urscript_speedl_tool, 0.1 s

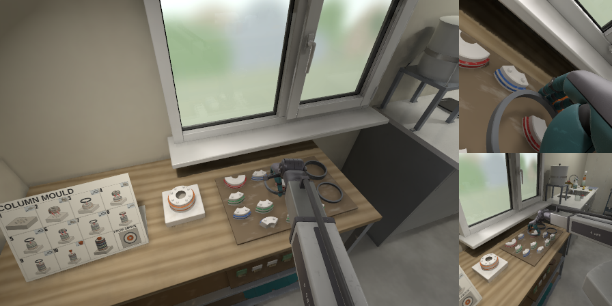R 206 760 639, 8 100 -1, -8 1 100, 93, tips 16 -19 118, 21 109 116, 4 111 121, -12 108 118, -29 100 99. Base. Camera 883, 0 68 74, 100 0 0

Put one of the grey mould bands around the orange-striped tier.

speedl(in_tool([0.235, 0.001, -0.032, -0.02, 0.01, -0.22]), a=5)
rq_move(0)
set_thumb([0.000, 0.000, 0.000])
set_index([0.000, 0.000, 0.000])
set_middle([0.000, 0.000, 0.000])
set_ring([0.000, 0.024, -0.010])
set_little([0.000, 0.000, 0.000])
set_base([0.000, 0.000, 0.00])
